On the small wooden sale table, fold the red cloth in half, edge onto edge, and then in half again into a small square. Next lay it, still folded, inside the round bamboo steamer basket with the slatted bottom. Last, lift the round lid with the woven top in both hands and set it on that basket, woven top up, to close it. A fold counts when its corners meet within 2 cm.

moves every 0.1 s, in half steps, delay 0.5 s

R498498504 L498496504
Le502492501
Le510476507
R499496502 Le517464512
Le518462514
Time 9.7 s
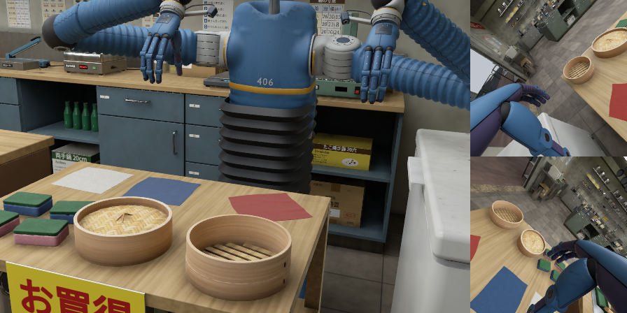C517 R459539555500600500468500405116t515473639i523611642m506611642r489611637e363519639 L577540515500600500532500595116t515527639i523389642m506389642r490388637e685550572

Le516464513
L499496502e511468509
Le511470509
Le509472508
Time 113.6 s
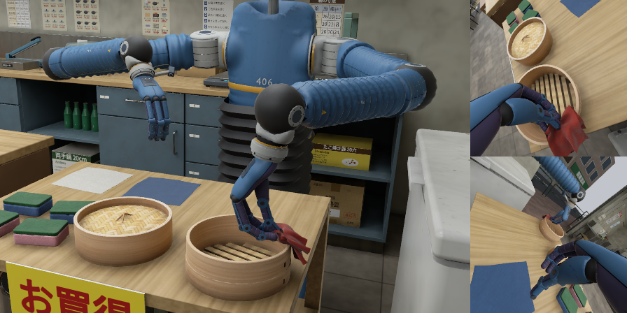C517 R451578552504600492544491411040t515514644i523569642m506568642r490569638e353546663 L520598453544590498590456496000t515464643i523452642m506451642r490457638e606539534

L466512503501500522500
L471508503501500529500e498530499
L472508503501502533500e511536505
L477504503500502535500e515540506
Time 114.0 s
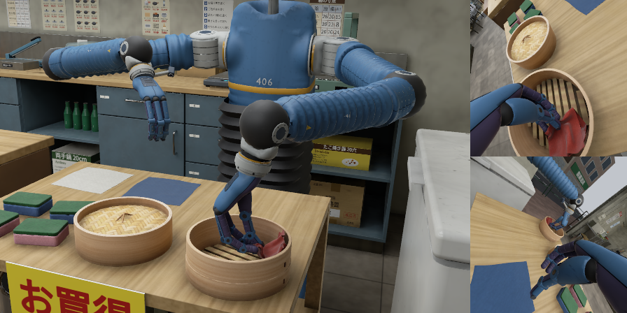C517 R451578552504600492544491411040t515514644i523569642m506568642r490569638e353547664 L511605454539592498592461496000t515464643i523452642m506451642r490457638e601543534

L488502503501500522500
hold
L499498502501500503500
hold
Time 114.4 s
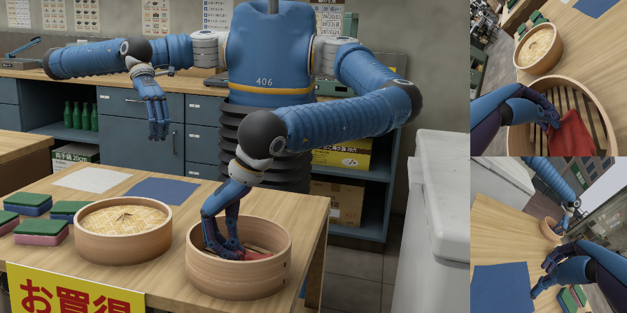C517 R451578552504600492544491411040t515514644i523569642m506568642r490569638e353547663 L503608454525597499597475495000t515464643i523452642m506451642r490457638e601549535

L502496501
hold
L504496502499494502500
L504496502499488502500
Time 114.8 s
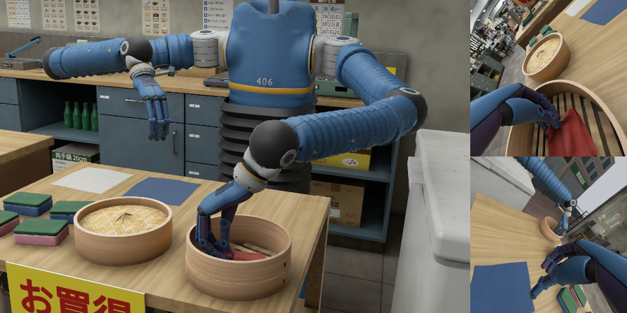C517 R451578552504600492544491411040t515514644i523569642m506568642r490569638e353546664 L499609454509600499599491495000t514464643i523452642m506451642r490457638e605553535

L506496502499482502500
L504496502499480502500
L506498501501480503500
L504498502500482504500
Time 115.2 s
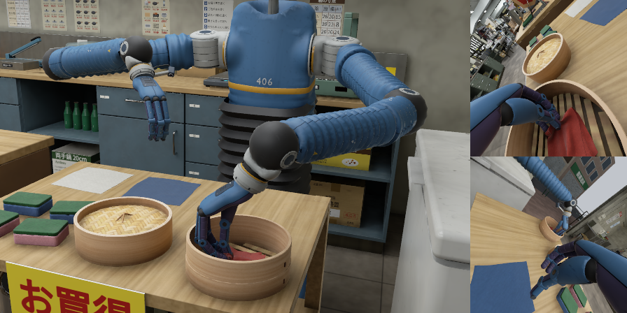C517 R451578552504600492544491411040t515514644i523569642m506568642r490569638e353546663 L499610454509600500599491495000t514464643i523452642m506451642r490457638e605554536

L504496502498482504500
L504496502498482504500
L504496500499486502500
hold
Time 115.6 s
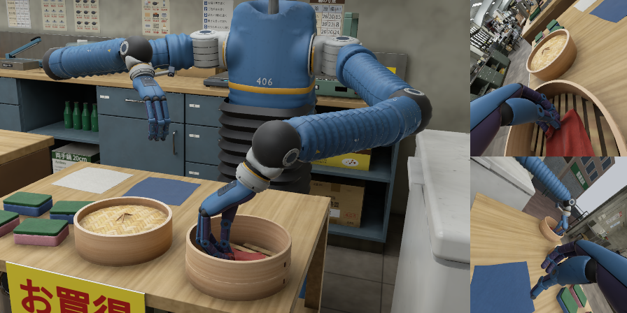C517 R451578552504600492544491411040t515514644i523569642m506568642r490569638e353546664 L499610454508600500600492506000t514464643i523452642m506451642r490457638e608554536

L501496503500498500500
hold
hold
L502496501498500504500i499506498
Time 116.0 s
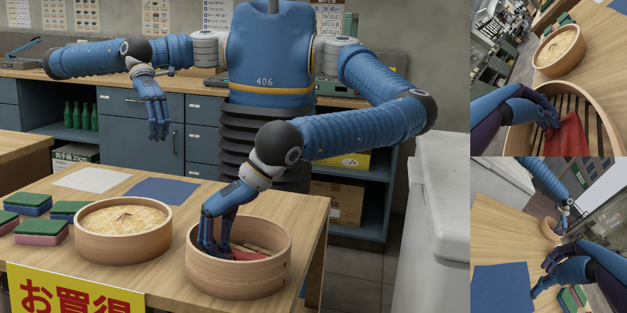C517 R451578552504600492544491411040t515514644i523569642m506568642r490569638e353546664 L499610454505600501598495519000t514464643i523452642m506451642r490457638e612554536

L502496501499500506500t501493500i499504499m500502499r500498500
L504496502499500508500t500501500i500498499m500498499r500492500
L502496501499500508500t500502500i500498500m500499500
L502496501497500507500t500506500i500495500m500496500r500491500
L501498503499500508500t501504500i500498500m500498500r500497500
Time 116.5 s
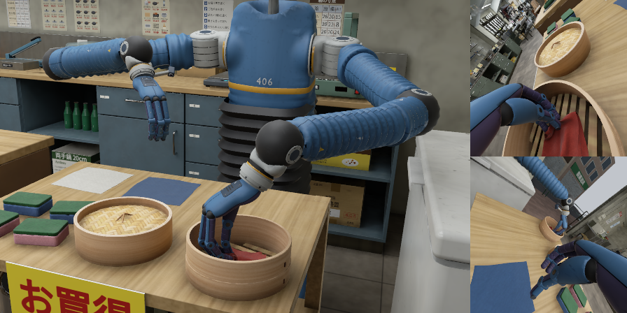C517 R451578552504600492544491411040t515514644i523569642m506568642r490569638e353546663 L499610454505600501597495523000t514464643i523452642m506451642r490457638e613554537

L501496503498500514500t500506500i500496500m500496500r500496500e511518505
L500494500495500522500t500502500i500499500m500499500r500499500
L498484499495500522500t500505500i500496500m500496500r500496500
L497476501495500515500t500502500i500499500m500499500r500499500
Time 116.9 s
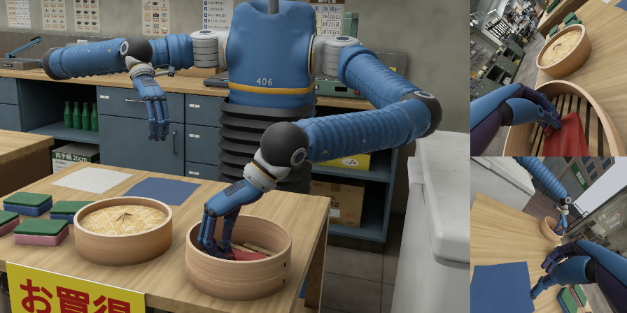C517 R451578552504600492544491411040t515514644i523569642m506568642r490569638e353546664 L499610454500600500597500523000t514465644i523451642m506450642r490451638e615556537

L500462500498500504500t500505500i500496500m500496500r500496500
L504458502502500496500
L501468503m500498500
L501488503501500498500
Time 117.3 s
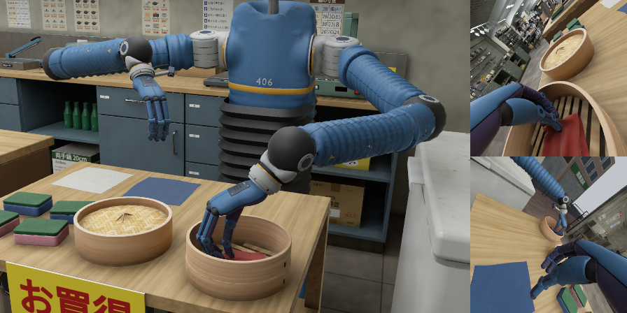C517 R451578552504600492544491411040t515514644i523569642m506568642r490569638e353547663 L498609454490600498597510523008t515469644i523447642m506446642r490446638e619559538

hold
hold
hold
L508496501501486498500e503488499
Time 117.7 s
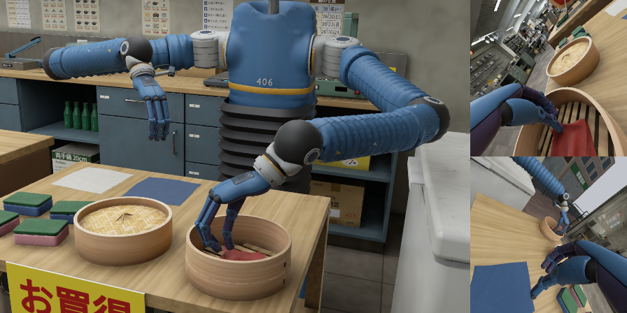C517 R451578552504600492544491411040t515514644i523569642m506568642r490569638e353547663 L497603454486599496596515522015t515473644i523443642m506443642r490442638e620558539

L515498500504470495500t500502500
L518498499505464493500
L516502498505464493500
L517502496504462495500
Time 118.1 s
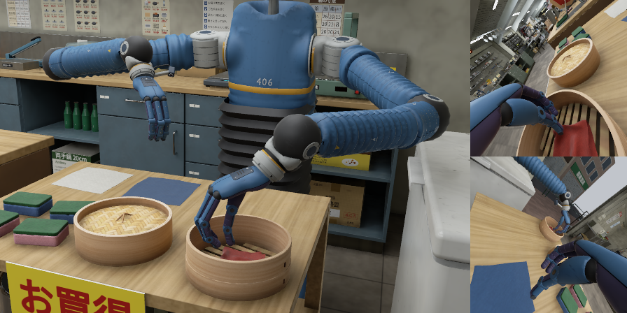C517 R451578552504600492544491411040t515514644i523569642m506568642r490569638e353547663 L497602454486599497596514522016t515473644i523442642m506442642r490441638e620558538

L517500496504462495500t500501500i500499500m500499500r500499500
L517500501505464493500e496480494
L518500499505464493500e495480496
L516498498505464493500e491484496
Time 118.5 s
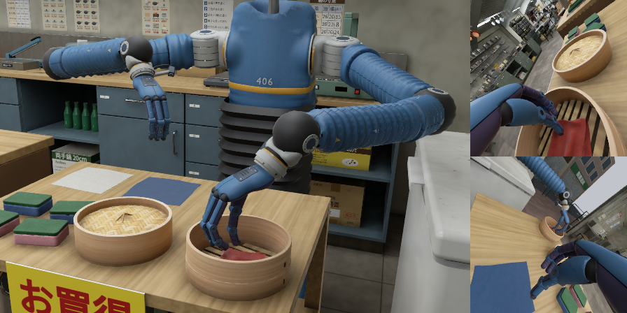C517 R451578553504600492544491411040t515514644i523569642m506568642r490569638e353546664 L500603454491600498590509542017t515475644i523442642m506442642r490441638e623554538

L516498498505464493500t500501500m500499500e488490497
L516500498505464493500e485490495
L516502498505464493500
L516502498505464493500
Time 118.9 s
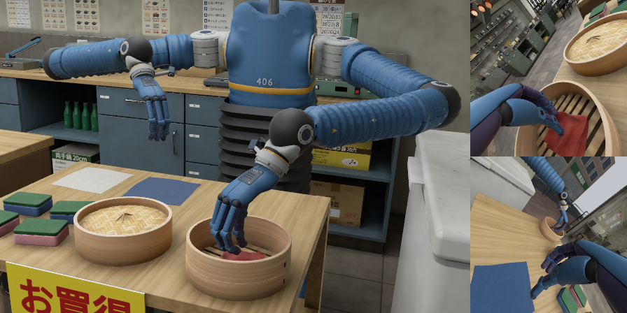C517 R451578552504600492544491411040t515514644i523569642m506568642r490569638e353547663 L504604453495600500576504565019t515475644i523441642m506441642r490441638e626549538

L516504498505466493500i500499500r500499500
L513504499504474495500
L509508499502484496500
L506514501501492498500
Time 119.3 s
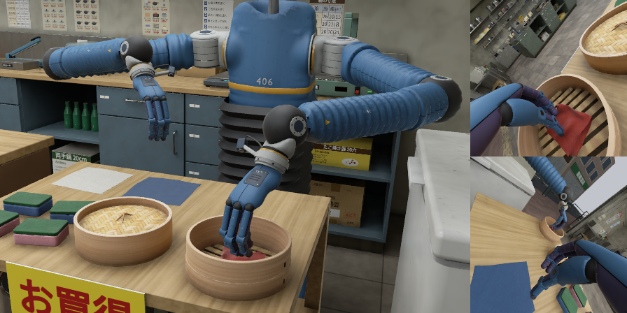C517 R451578552504600492544491411040t515514644i523569642m506568642r490569638e353546663 L507604452499600503556498583020t515476644i523441642m506441642r490441638e625546538

L504518502
L504518502
L502516501
L501508503
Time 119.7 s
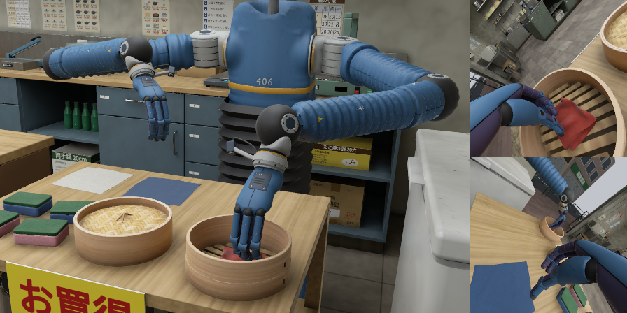C517 R451578552504600492544491411040t515514644i523569642m506568642r490569638e353546663 L510606452502600507537493593020t515476644i523440642m506440642r490440638e623545537

Lt500502500i500499500m500498500r500498500e494500499
L503496503t500503500i500498500
L504496506497500501500t500502500
L504498506496500500500t500503500i500497500m500498500r500498500
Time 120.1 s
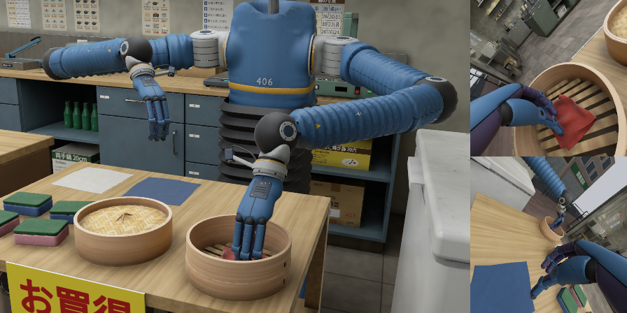C517 R451578552504600492544491411040t515514644i523569642m506568642r490569638e353546664 L511610452502600507535493593021t515476644i523440642m506440642r490440638e623546537

L504498506496500500500i500498500
L504496506497500503500t500504500i500497500m500497500r500497500
L504496506497500503500
Lm500498500
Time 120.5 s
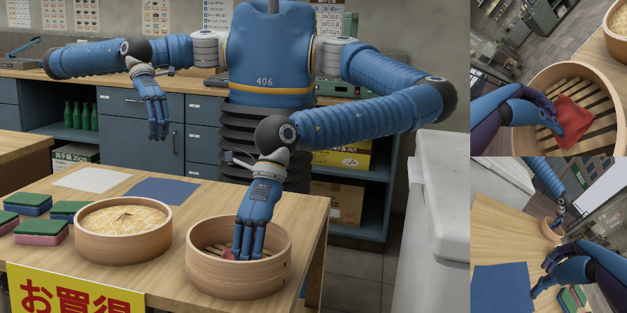C517 R451578552504600492544491411040t515514644i523569642m506568642r490569638e353546664 L511611452502600507535493593024t515478644i523439642m506439642r490438638e623546537

hold
hold
L501488503
L499476502500502500500
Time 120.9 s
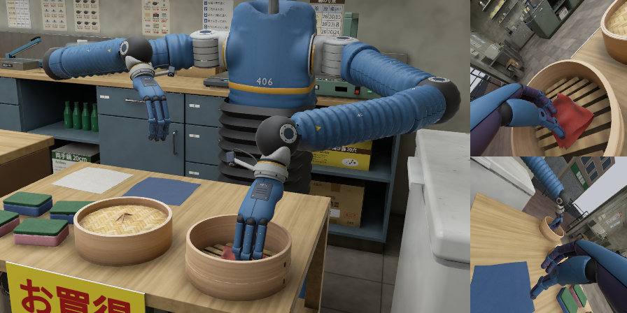C517 R451578552504600492544491411040t515514644i523569642m506568642r490569638e353546664 L511611453501600504535496594030t515481644i523436642m506436642r490435638e625547538

L497462501497510501500
L496456500497520501500
L494450499497528503500
L494450498497528503500e501484498
L496466498497518503500
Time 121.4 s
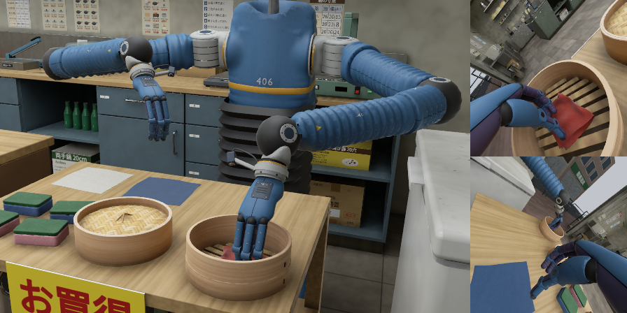C517 R451578552504600492544491411040t515514644i523569642m506568642r490569638e353546664 L511611453501600503535497594032t515482644i523435642m506435642r490434638e625547538

hold
hold
hold
L494474504499514502500t500501500i500499500m500499500r500499500
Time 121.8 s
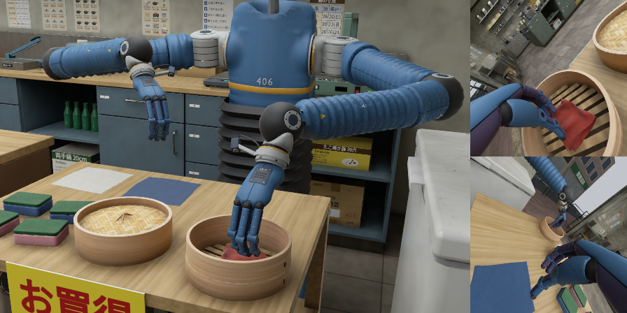C517 R451578552504600492544491411040t515514644i523569642m506568642r490569638e353546664 L510603453501600501547499588032t515482644i523435642m506435642r490434638e627544538

L484450506499528502500t500502500i500498500m500498500r500498500
L480438507498534504500t500502500i500498500
R498496495500498500500 L478442506498536504500r500498499
R481498463499484497500 L477446508498536506500t500502500i500498500m500499500
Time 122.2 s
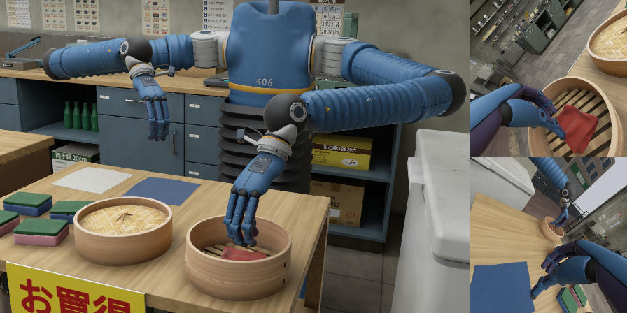C517 R451578552504600492544491411040t515514644i523569642m506568642r490569638e353547663 L509599452500600500554500584032t515482644i523435642m506435642r490434638e627542538

R463498430495472496500 L474452510498536506500m500498500r500498500e478498495
R454500410494464493500 L469466517498536504500e476502496
R453500408494464493500 L464474524498536504500e468508493
R453500408496464494500 L459486528500536504500e466518494
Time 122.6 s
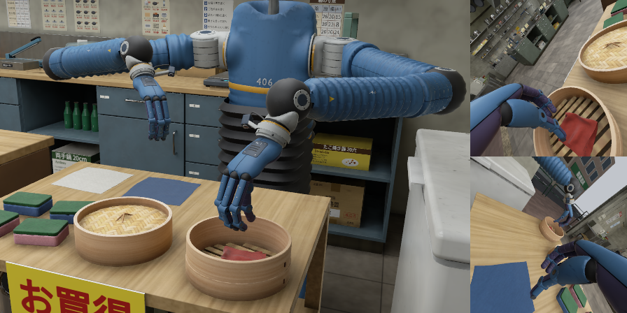C517 R451578552504600492545491411040t515514644i523569642m506568642r490569638e353547663 L505590453498600499569502572036t515484644i523433642m506433642r490433638e627541538

R453498408493464495500 L455492533500534504500
R453496408493462495500 L452496536498534506500
R453498408493464495500 L452500536498536506500
R455498408495464496500 L452500536498536504500
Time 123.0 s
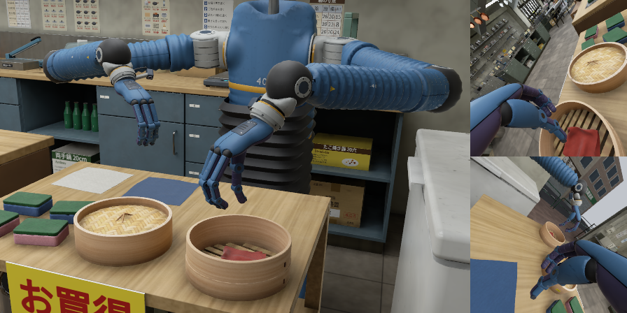C517 R444578537509599491562487422040t515514644i523569642m506568642r490569638e354548660 L499581456495600498585505552039t515486644i523431642m506431642r489431638e624539537

R455498408495464496500e562510401 L451500538498536504500
R453498406493464495500e571502396 L452500536500536504500
R455498408493464497500e581492387 L452500536500534504500
R467508420494468498500e585490393 L451502538498534504500
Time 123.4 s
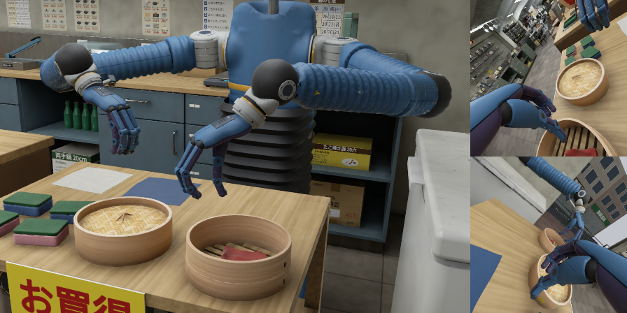C517 R432579515517598491581481445040t515514644i523569642m506568642r490569638e363555643 L487581463491600499596509525040t515486644i523431642m506431642r489431638e616544536

R479518437496476498500 L455504533498532504500
R499534462497486501500 L467518525498524504500
R513544484 L485534515499514502500e471524503
R515532496 L494526508
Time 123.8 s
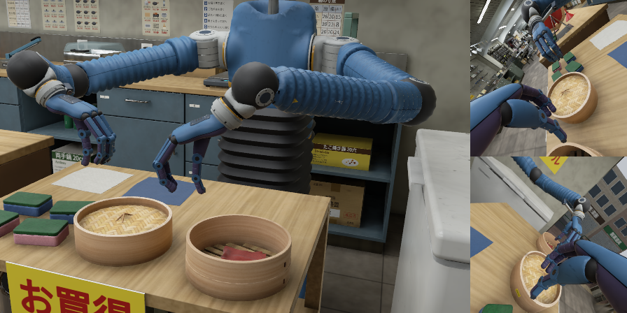C517 R424579497523597493591476466040t515514644i523569642m506568642r490569638e372556628 L478581470488599501599512502040t515486644i523431642m506431642r489431638e609547535

R509508499499500502500
hold
R503496503 L504498502
hold
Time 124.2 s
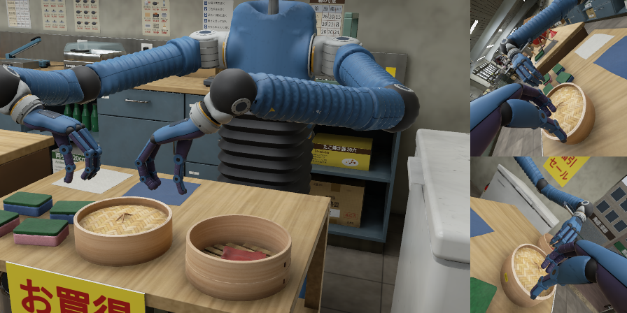C517 R420585486526596495594473481040t515514644i523569642m506568642r490569638e386555611 L469585475486599502597514482040t515486644i523431642m506431642r489431638e599551535

hold
hold
R504494502
hold
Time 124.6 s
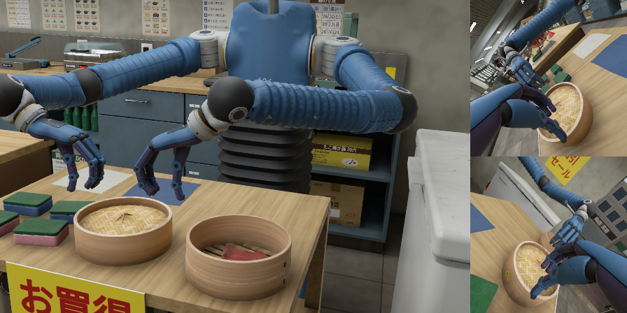C517 R422588485526596494595474481040t515514644i523569642m506568642r490569638e388557610 L468587476486599502597514480040t515486644i523431642m506431642r489431638e598552535

hold
hold
R501518503 L502518501
R501540503 L502540501
R502550501 L502550501
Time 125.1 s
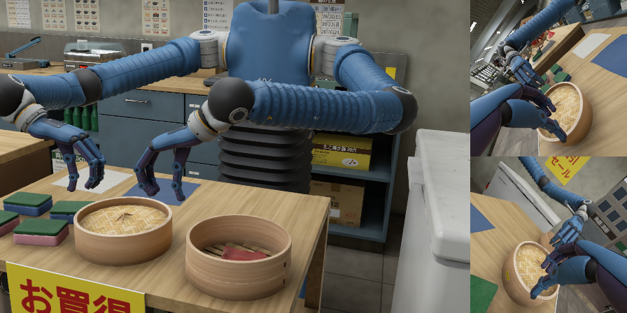C517 R422588485526597495595474481040t515514644i523569642m506568642r490569638e387557610 L468588476486599502597514481040t515486644i523431642m506431642r489431638e599552535

R502540501e514516488 L502540501
R501530503 L501532503
R501526503t500502500i500498500m500498500r500498500 L503526503t500498500i500501500m500502500r500502500e488514502
R504518502t500503501m500499500 L502516501t500497501m500501500
R502510501t500508501i500496499m500498499 L502508501t501492501i500504499m500502499
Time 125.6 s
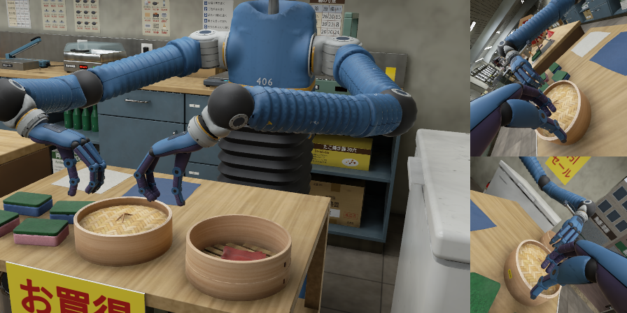C517 R422592485526597495595474481040t515514644i523569642m506568642r490569638e388559611 L468592476486599502597514481040t515486644i523431642m506431642r489431638e598555535

R501502503t500500499i500499500m499500500 L501502503t500499500i500500501m500501500
Rt500498499 Lt500497500i500502500m500502500
Rt500499500i500500501m500499501r500498500 Lt500502499i500500501m500501500r500502500
Rt500502500m501500500r500497500 Li500501500r500503500
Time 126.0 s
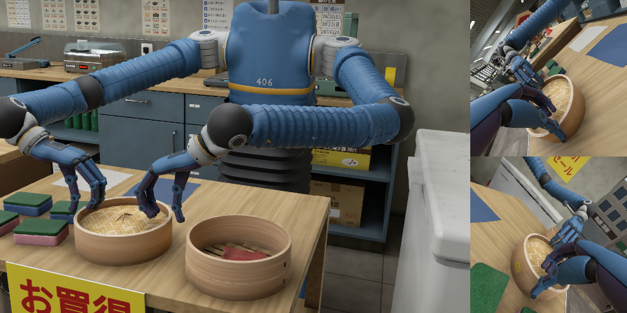C517 R422601485526597495595474481039t515514644i523568642m506568642r490569638e388562611 L468600476486599503597514481039t515486644i523432642m506431642r489431638e598559536

Rt500507500i500497499m500498499 Lt500496500i500503499m500501500
Rt500499500i500499500m500499500 Lt500499500i500502500
Rt500504500i500496499m500497499r500497500 Lt500498500i500501500r500502500
Rt500501500i500500501m500500501r500498500 Lt500494500i500504499m500502499r500503500
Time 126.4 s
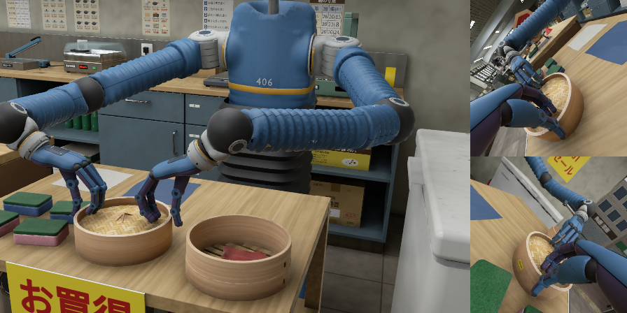C517 R422602485526597495595474481035t515517644i523566642m506567642r490567638e389563611 L468602476486599502597514481032t515481645i523434642m506434642r490433638e598560536

Ri500497500m500497500r500497500 Lt500498500i500503500m500503500
Rt500503500m500499500r500499500 Lt500498500i500501500m500501500
Rt500509500i499495498m500497499r500496500 Lt500494500i500503499m500502500r500504500
Rt500502500i500498500m500498500 Lt500498499i500502500m500502500r500503500
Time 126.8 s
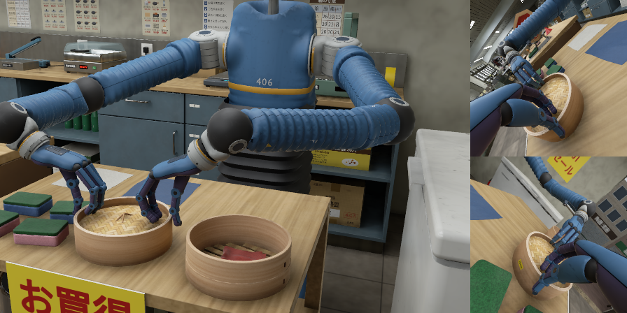C517 R422602485526597495595474481030t515520645i523564642m506565642r490565638e389563611 L468602476486599502597514481029t515479645i523436642m506435642r490435638e598560536

Ri500498501m500496501 Li500503501m500504501
Rt500498500i501502501m500499501 Lt500502500m500504501
Rt500506499i500499499m500500499r500498500 Lt500496500i500500499m500499500r500502500
Rt500500499i500498500m500498500 Lt500490500i499502498m500500499
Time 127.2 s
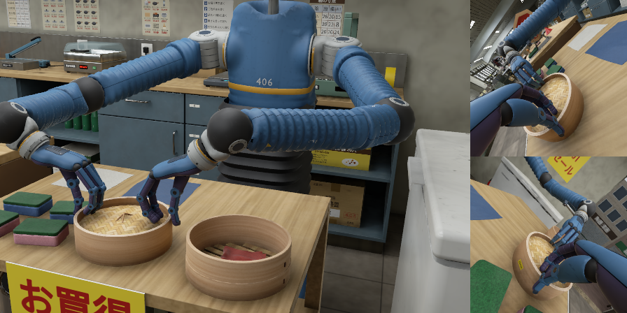C517 R422602485526597495595474481024t515524645i523561642m506563642r490561638e389563611 L468602476486599502597514481023t515476645i523439642m506437642r490438638e598560536

Rt500501500i500496500m500495500r500498500 Lt501482499i499507497m500503498r500503500
Ri500496500 Lt501483499i499508498r500503500
Rt500505500i500499500m500500499r500497500 Lt501487499m500504499r500503499
Rt500511500i499498499m500501499 Lt501490499
